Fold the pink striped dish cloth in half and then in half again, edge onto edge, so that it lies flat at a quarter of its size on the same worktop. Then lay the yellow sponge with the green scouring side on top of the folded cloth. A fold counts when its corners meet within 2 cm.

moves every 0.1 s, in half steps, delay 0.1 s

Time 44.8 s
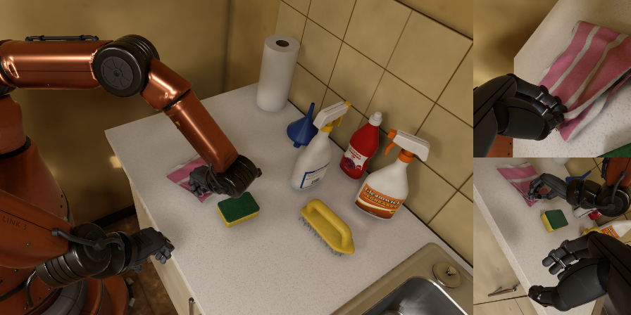C547 R471658324500600500564500577027t513519605i518559605m503559605r489559602e413551291 L494686388494600506567508427000t513458601i521453605m504454605r490458603e457593386

L510500488515500513500t500518503i498493500m500492500r500487500
L511498486511500509500t500521503i498491500m500491500r500492500
L510498488t500519502i499488501m500489501r500492499
L506494489500500500500t500511501r500492500
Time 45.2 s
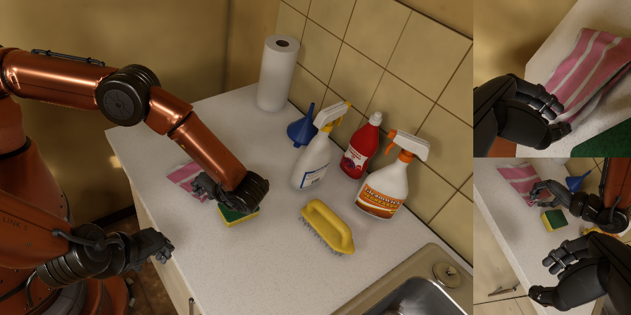C547 R471658324500600500564500577027t513519605i518559605m503559605r489559602e413551291 L496686386486598516566521428021t513478604i518444605m503443605r490446602e458606379

L504484493495500496500m500495500r500492500
L503474497494504495500t500503500i500496500m500496500r500493500
L500472503497516497500t500502500
L497472513500528500500
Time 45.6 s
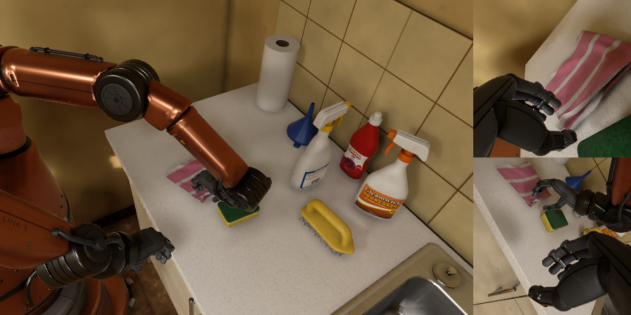C547 R471658324500600500564500577027t513519605i518559605m503559605r489559602e413551291 L497682385488598513565517426033t513483605i518438606m503438605r490438602e458602380

L497472529501540498500
L495474540501548498500
L494480547502550501500
L496486549502548501500
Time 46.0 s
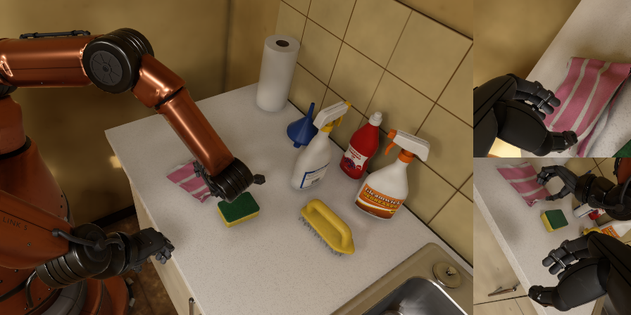C547 R471658324500600500564500577027t513519605i518559605m503559605r489559602e413551291 L496676393494598517534518408035t512484605i518436605m503437605r490437602e455585383

L497488547501550498500e480444515
L496490546501550498500e479446513
L494490547503550500500
L495492550503550500500
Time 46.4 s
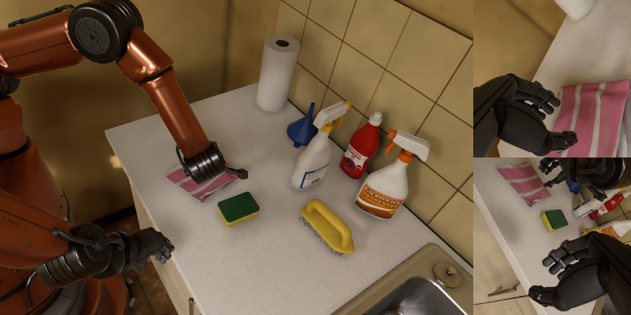C547 R471658324500600500564500577027t513519605i518559605m503559605r489559602e413551291 L496674403502598519497519402035t512484605i518436605m503437605r490437602e450573387

L496496551500550500500
L497498554500550500500
L497498554503550500500
L498502553503550500500
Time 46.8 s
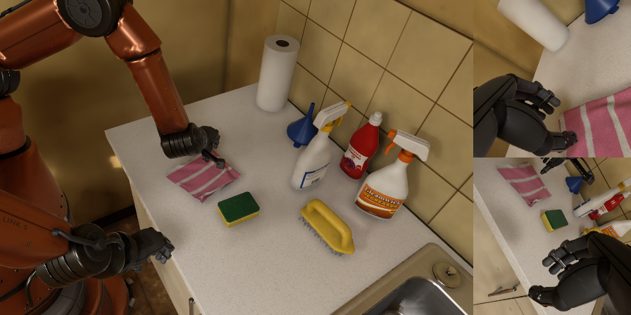C547 R471658324500600500564500577027t513519605i518559605m503559605r489559602e413551291 L496674413508598518465520408035t512484605i518436605m503437605r490437602e447567392

L498508553500550500500
L497512547500546500500
L496516533501538498500
L497516519501526498500
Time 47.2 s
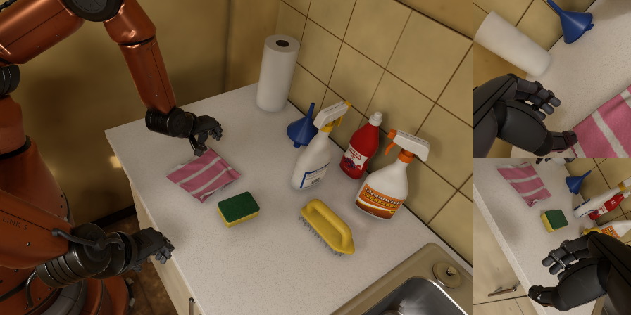C547 R471658324500600500564500577027t513519605i518559605m503559605r489559602e413551291 L495676425514598515433521428035t512484605i518436605m503437605r490436602e445564402

L499508507500514500500
hold
hold
hold
hold
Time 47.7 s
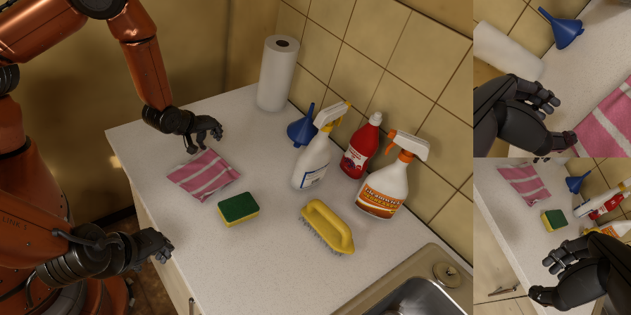C547 R471658324500600500564500577027t513519605i518559605m503559605r489559602e413551291 L495678425515598514429521433035t512484605i518436605m503437605r490436602e445565404

L500500500
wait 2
L484500482501502498500t500495500i500504500m500504500r500503500
L465500463503504497500t500494500i500505500m500505500r500505500
L448506449503506497500t500494500i500505500m500506500
L438512440503508497500t500495500i500506500m500506500r500505500
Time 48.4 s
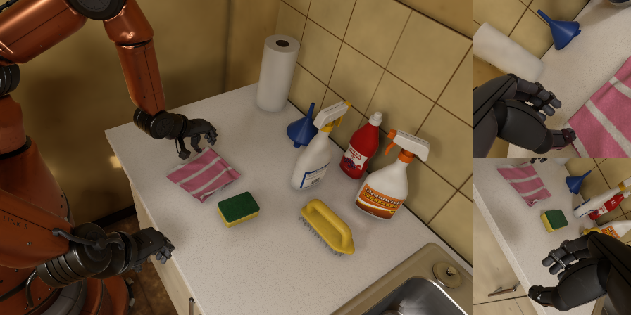C547 R471658324500600500564500577027t513519605i518559605m503559605r489559602e413551291 L490678420517597515428522434027t513480605i518440605m503440606r490440602e445565403

L433518439504508495500t500497499i500503499m500501499r500504500
L435524441504508495500t501488497i500507498m500503499
L444524451504508495500t500497499i500503499r500502500
L457518461503506497500t501490497i500507499m500505499
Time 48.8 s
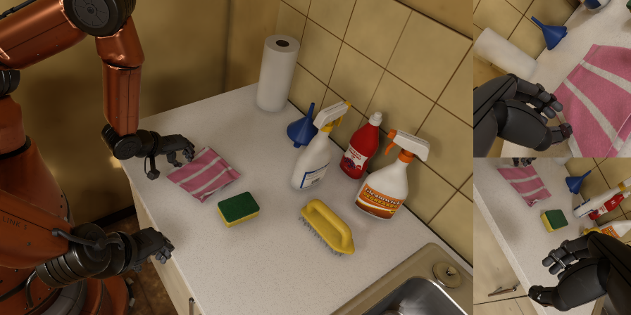C547 R471658324500600500564500577027t513519605i518559605m503559605r489559602e413551291 L475683406521596517424527440012t513471603i518447604m503445605r490445602e449570393

L475510480t502484494i499510497m500506498
Lt500501501i500498501m500500501
Lt499511503i500494502m500497501
hold
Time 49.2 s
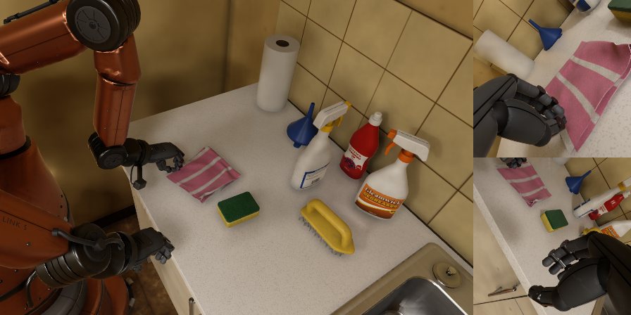C547 R471658324500600500564500577027t513519605i518559605m503559605r489559602e413551291 L472684404522596517424528441003t514465602i517450604m503448604r490445602e450572390

Lt499511502i500494501m500495501r500496500
L502506504499500502500
L505514509497500503500m500497500r500497500
L504518508497500503500
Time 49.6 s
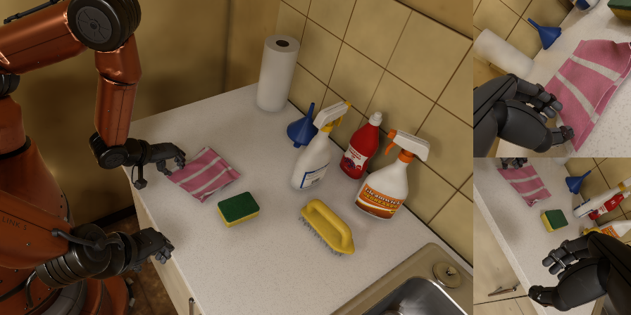C547 R471658324500600500564500577027t513519605i518559605m503559605r489559602e413551291 L472685404521596516424527441023t512478604i517443606m503443606r490442602e450573391

L502518504i500499500
L500510500
hold
L500500500
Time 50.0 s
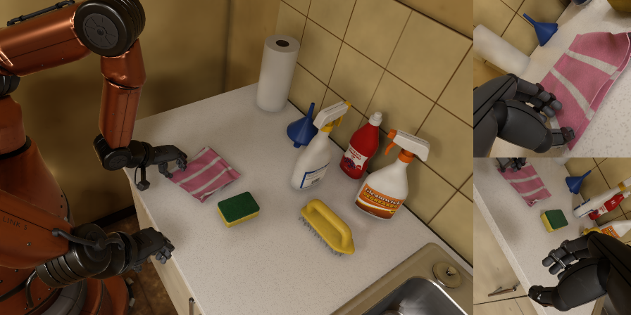C547 R471658324500600500564500577027t513519605i518559605m503559605r489559602e413551291 L473688405520597515424525441025t512479605i517442606m503442605r490442602e452575391

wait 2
L500504500503500497500
L499510502504500495500
L497508500505500494500
L497506500504500495500
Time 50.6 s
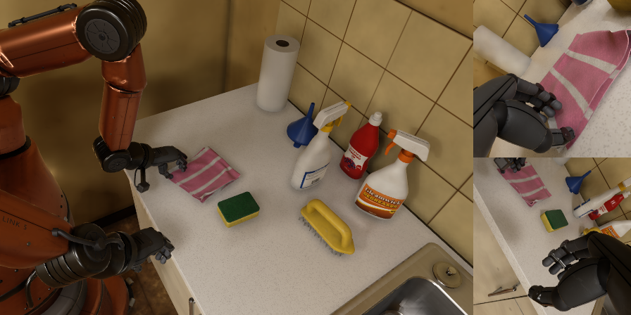C547 R471658324500600500564500577027t513519605i518559605m503559605r489559602e413551291 L473689405522596517424528441023t512478604i517442606m503442605r490442602e453578390

L502506504
L507506511499500502500t500503501
L508506515t500504501
L510504516t500505501
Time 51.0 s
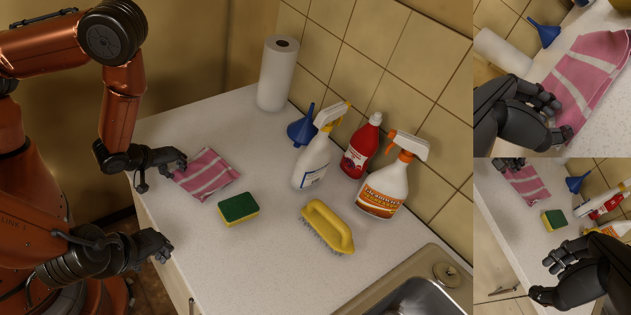C547 R471658324500600500564500577027t513519605i518559605m503559605r489559602e413551291 L473689406523596518424529441022t513476604i517442606m503442605r490442602e453578391

L510504516500500503500
L508504515t500505501
L507504514499500502500t500505501
L504504511
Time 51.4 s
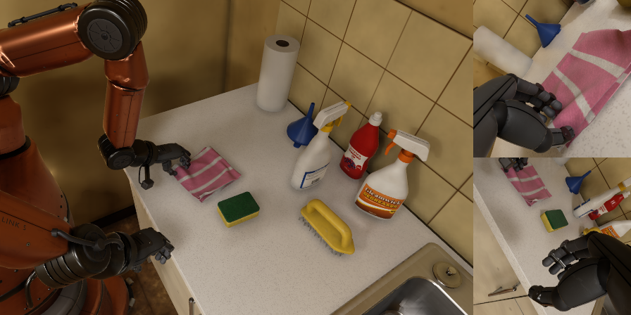C547 R471658324500600500564500577027t513519605i518559605m503559605r489559602e413551291 L475689409522596517424528441024t513478604i517442606m503442605r490442602e453577393

L502506507
hold
Lt499504500
L500506503
L500506503501500498500
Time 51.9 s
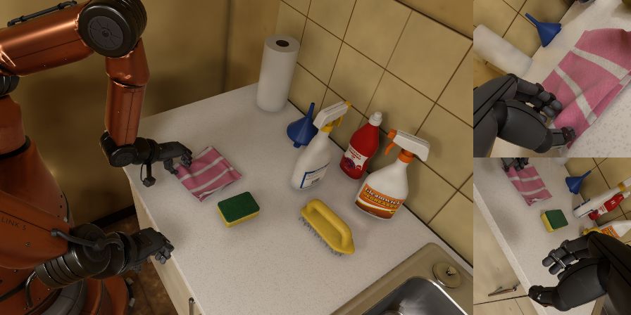C547 R471658324500600500564500577027t513519605i518559605m503559605r489559602e413551291 L476689410522596517424527441025t513480604i517442606m503442605r490442602e453577394

L499504504504500495500t498503501
L498502506506500492500
L496502507508500491500
L495502506508500491500
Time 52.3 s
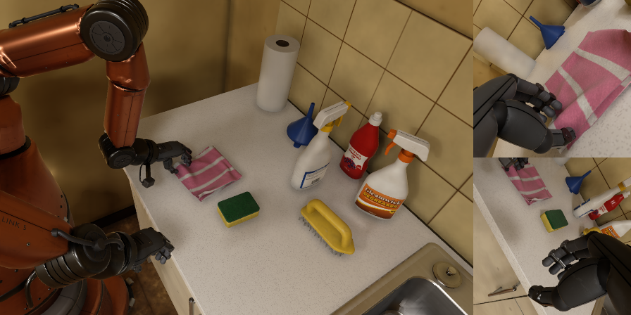C547 R471658324500600500564500577027t513519605i518559605m503559605r489559602e413551291 L476689411527594520425533442025t513480605i517442606m503442605r490442602e454579392

L498494506501500498500
L500484503495500509500
L500476500491500514500t499501500
L498474493490498512500t501492499i500506499m500505500r500505500
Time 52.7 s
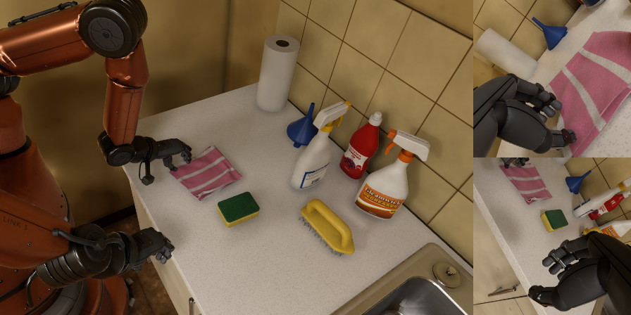C547 R471658324500600500564500577027t513519605i518559605m503559605r489559602e413551291 L476686411524595519424530442027t512482605i517442606m503442605r490442602e453577393

L493480484492492509500i500506500
L489490478494486508500r500505500
L489498478t500496500i500504500m500505500r500505500
L492502485501496498500t500499500i500502500m500501500r500503500
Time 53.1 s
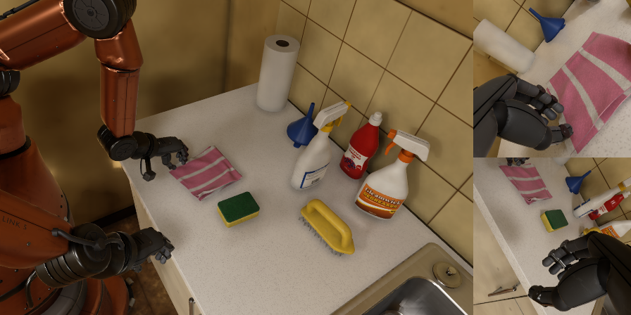C547 R471658324500600500564500577027t513519605i518559605m503559605r489559602e413551291 L474683407516598514427522436015t513475604i517448606m503447605r490447602e448569394

L497502495504500495500t501490497i500506498m500503499
L501500498504500495500t500496499i500503499m500501500
L503500500503500497500t501489497i500507498m500504499
Lt500501500i500499500m500500501
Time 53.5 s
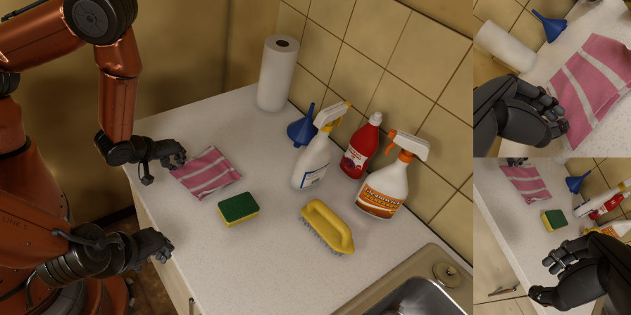C547 R471658324500600500564500577027t513519605i518559605m503559605r489559602e413551291 L473684406519597517428525436005t513468603i517453604m503450605r490449602e449570391

Lt501493498i500503499m500502499
L499500502t499506503i500495502m500498501
L502500504499500502500t499512502i500489501m500492500r500493500
L520496514491502508500t499515502i500488501m500490501r500492500
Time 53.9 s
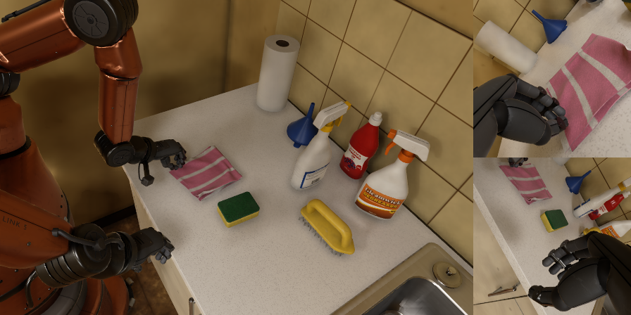C547 R471658324500600500564500577027t513519605i518559605m503559605r489559602e413551291 L473684406519597517428525436003t513467603i517452605m503450605r490449602e449571391

L541492526482504516500r500493500
L557492537476506519500
L565494541475506521500
L569498542475506521500
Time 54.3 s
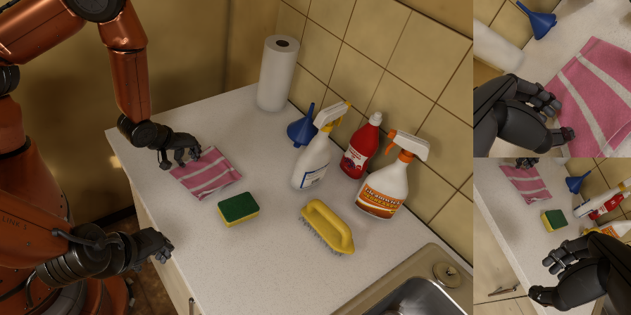C547 R471658324500600500564500577027t513519605i518559605m503559605r489559602e413551291 L485683413506600500423505436026t512480604i517442605m503441605r490441602e445564403

L567504538475506521500
L552510528476506519500
L533514517477506518500
L516514508485504511500
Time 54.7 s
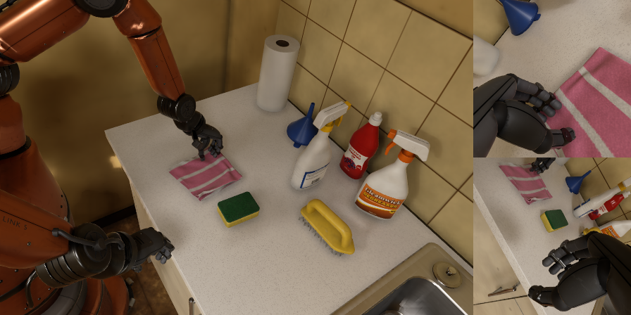C547 R471658324500600500564500577027t513519605i518559605m503559605r489559602e413551291 L496685419491598483422482441026t512480604i517442605m503441605r490441602e446566407

L504516501
L500514500
L500510500
hold
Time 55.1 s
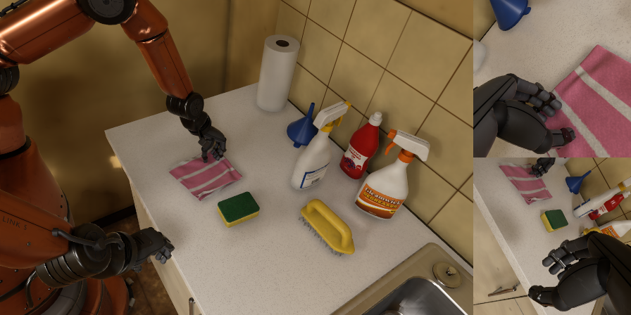C547 R471658324500600500564500577027t513519605i518559605m503559605r489559602e413551291 L496688419489597480421479442026t512480604i517442605m503441605r490441602e447569408

L500500500
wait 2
L502498501
L503498503
L505498504500502500500
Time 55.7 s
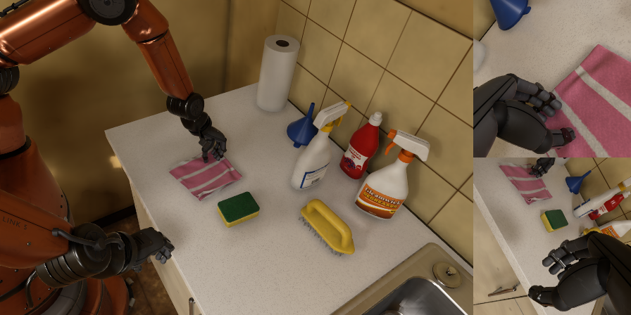C547 R471658324500600500564500577027t513519605i518559605m503559605r489559602e413551291 L497688419489597481421479442026t512480604i517442605m503441605r490441602e447569408

L506498505
L508498506500502500500
L508498506500504500500
hold
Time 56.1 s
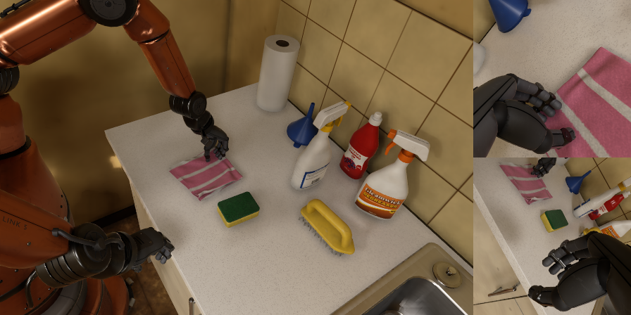C547 R471658324500600500564500577027t513519605i518559605m503559605r489559602e413551291 L498687421488597481420479443026t512480604i517442605m503441605r490441602e448570408

L502498501
hold
hold
L498490499500502500500
L499482494500506500500
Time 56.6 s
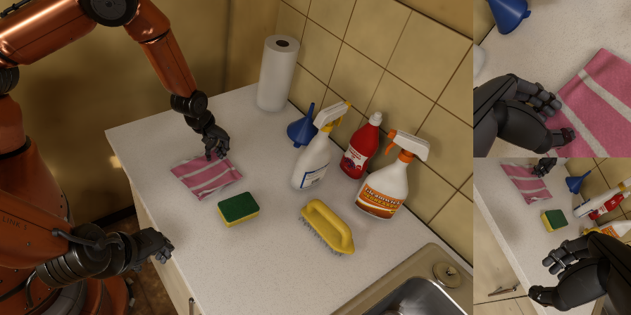C547 R471658324500600500564500577027t513519605i518559605m503559605r489559602e413551291 L499687421488597481420479444026t512480604i517442605m503441605r490441602e447569408

L500486484
L499494476
L501504480
L500512490
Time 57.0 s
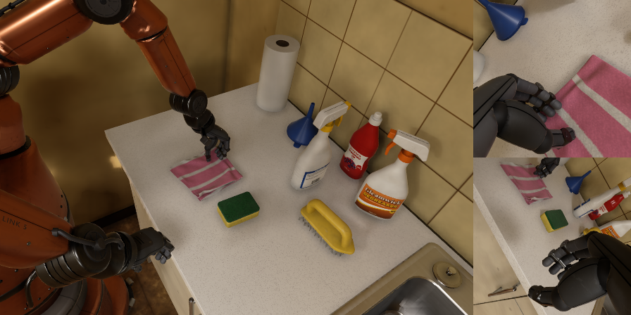C547 R471658324500600500564500577027t513519605i518559605m503559605r489559602e413551291 L499685417488597481418479446026t512480604i517442605m503441605r490441602e447568406

L500512497
L502508501
L505504504
L507502504
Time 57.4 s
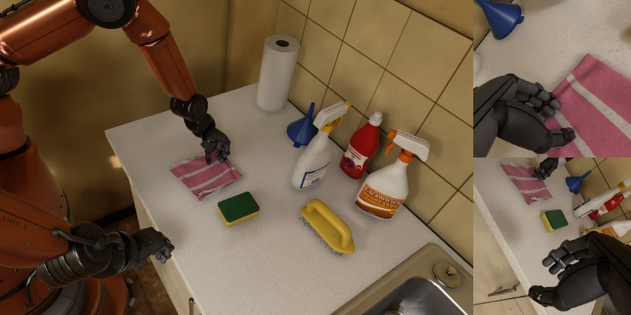C547 R471658324500600500564500577027t513519605i518559605m503559605r489559602e413551291 L499687417488597481419479446026t512480604i517442605m503441605r490441602e448569406

L509502505
L509500505
L508498506
L509498508
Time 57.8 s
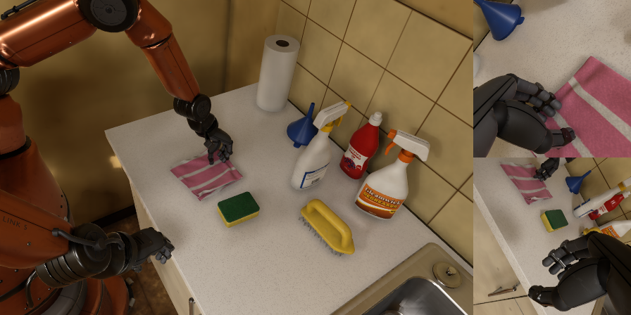C547 R471658324500600500564500577027t513519605i518559605m503559605r489559602e413551291 L501688418488597481419479446026t512480604i517442605m503441605r490441602e449571405

L509500508
L508500506
hold
hold
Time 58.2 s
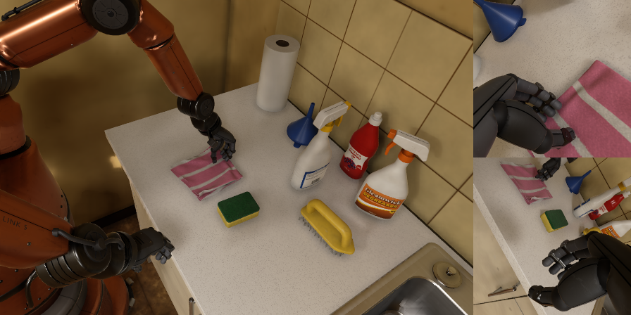C547 R471658324500600500564500577027t513519605i518559605m503559605r489559602e413551291 L503688419488597481419479446026t512480604i517442605m503441605r490441602e449572405

hold
hold
L500488500
L501476496502498501500t500506500i500494500m500494500r500494500
L496468476511488499500t500518500i500482500m500484500r500487501
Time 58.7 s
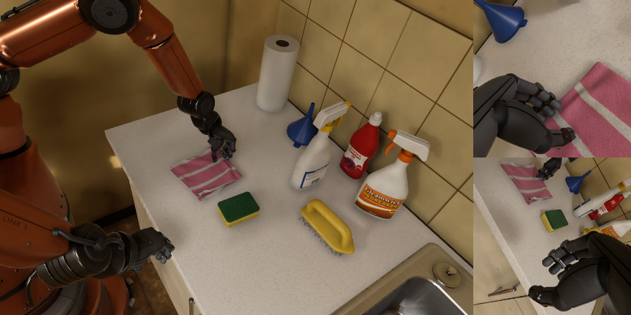C547 R471658324500600500564500577027t513519605i518559605m503559605r489559602e413551291 L503685419487597481419479445028t512481605i517440605m503440606r490440602e449570402

L493468452521480497500t500519500i500481500m500483500r500481500
L494476435527476496500i500486500m500486500r500486500
L499486429527474496500r500492499
L502492426528474495500e437622276
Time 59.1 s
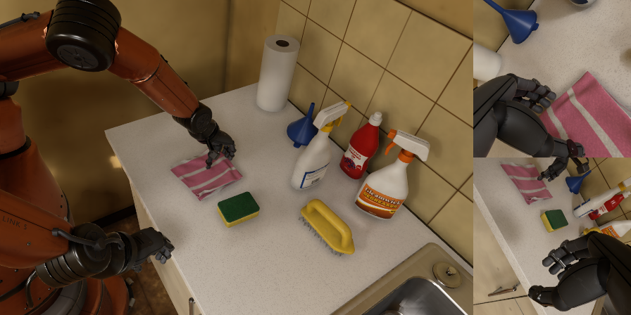C547 R471658324500600500564500577027t513519605i518559605m503559605r489559602e413551291 L502681409491599494427489432064t512499605i518422605m503423606r490422603e447572374

L499496426528474495500
L495502441522478495500
L493510458517484496500
L497510479510492498500
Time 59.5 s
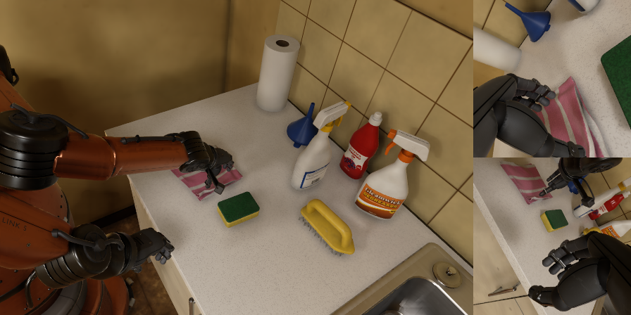C547 R471658324500600500564500577027t513519605i518559605m503559605r489559602e413551291 L502681395495599512441506419066t512500604i518421605m503421606r489421602e430603333

hold
hold
hold
hold
L499516502504500498500
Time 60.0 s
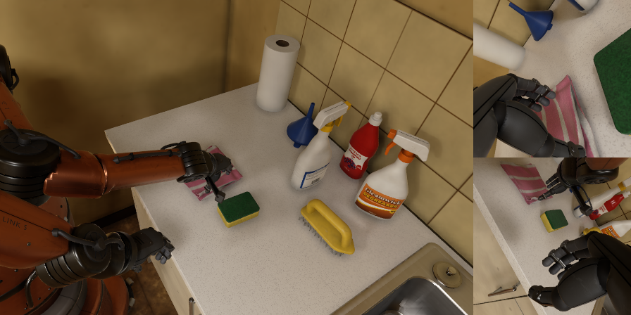C547 R471658324500600500564500577027t513519605i518559605m503559605r489559602e413551291 L502681394495599513442508419066t512500604i518421605m503421606r489421602e429605332

L497530500508500494500
L497532500507500495500
L497526500504500498500
L499520502
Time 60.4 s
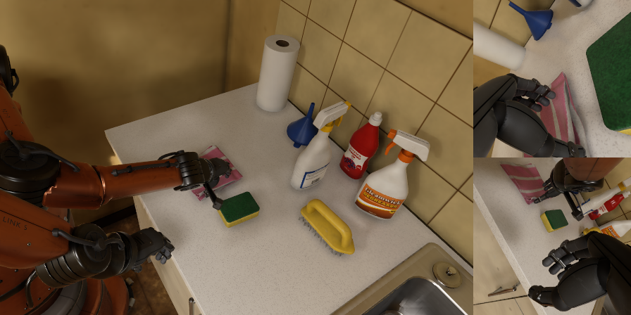C547 R471658324500600500564500577027t513519605i518559605m503559605r489559602e413551291 L501686394497598517442513419066t512500604i518421605m503421606r489421602e427611330

L499516502
L499510502496500502500
L499506502495500503500t501502500i500498500m500498500r500497500
L502506504t501503500
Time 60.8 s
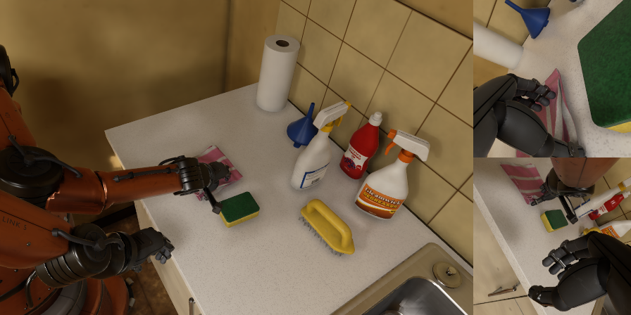C547 R471658324500600500564500577027t513519605i518559605m503559605r489559602e413551291 L501690394497599516442511419066t512500604i518421605m503421606r489421602e429612331

L502504504499502502500t501506500i500496500m500496500r500496500
L502504504499504502500t501506500
L503504503500504500500t501508499i500496500m500495500r500496500
L503504503500504500500
